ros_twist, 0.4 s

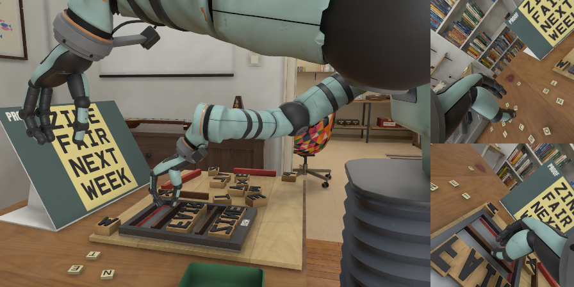R 561 91 63, 0 0 -100, 100 4 0, 15, tips 13 25 105, 18 53 105, 3 53 106. L 569 375 252, 0 0 -100, -100 0 0, 34, tips 12 -16 105, 18 -63 105, 3 -63 105. Base. Camera 261 720 313, 28 -94 -17, -96 -29 0

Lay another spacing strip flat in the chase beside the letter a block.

right_twist: {linear: {x: -0.025, y: 0.005, z: 0.004}, angular: {x: -0.01, y: 0.27, z: -0.04}}
right_gripper: {position: 0.029}
right_thumb: {thumb_x: 0.000, thumb_y: -0.022, thumb_z: 0.000}
right_index: {index_x: 0.000, index_y: 0.025, index_z: 0.000}
right_middle: {middle_x: 0.000, middle_y: 0.025, middle_z: 0.000}
left_twist: {linear: {x: 0.000, y: 0.000, z: 0.000}, angular: {x: 0.00, y: 0.00, z: 0.00}}
left_gripper: {position: 0.035}
left_thumb: {thumb_x: 0.000, thumb_y: 0.000, thumb_z: 0.000}
left_index: {index_x: 0.000, index_y: 0.000, index_z: 0.000}
left_middle: {middle_x: 0.000, middle_y: 0.000, middle_z: 0.000}
cmd_vel: {linear: {x: 0.000, y: 0.000}, angular: {z: 0.000}}
